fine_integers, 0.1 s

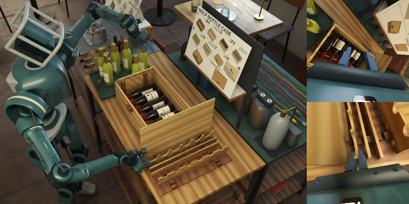R 568 -143 46, 55 42 -72, 61 -79 0, 8. L 489 352 390, 52 11 -85, 80 -42 44, 40. Base. Camera 753 -1087 1483, -12 69 -72, 99 16 0
56808,-14259,4602,-25669,-8757,-10271,767,48897,35227,39015,23642,15686,7647,4017,0,0,0

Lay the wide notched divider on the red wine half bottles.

56818,-14366,7093,-25565,-8702,-10388,0,48881,35233,39025,23640,15685,7648,4017,-1,11,4
